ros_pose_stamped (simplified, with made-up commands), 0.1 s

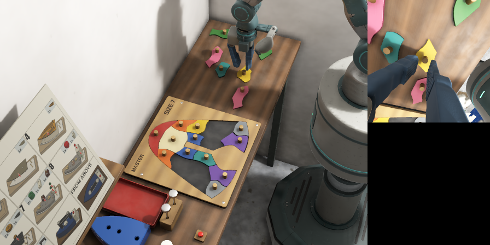R 433 -40 55, -5 0 -100, -99 -9 5, 22. Camera 76 1197 1336, 28 -56 -78, -92 -39 -5
pose: {position: {x: 0.4334, y: -0.0404, z: 0.0549}, orientation: {x: 0.739, y: -0.673, z: -0.020, w: 0.018}}
gripper: {position: 0.0219}

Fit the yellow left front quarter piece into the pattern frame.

pose: {position: {x: 0.4326, y: -0.0428, z: 0.0473}, orientation: {x: 0.734, y: -0.679, z: -0.015, w: 0.020}}
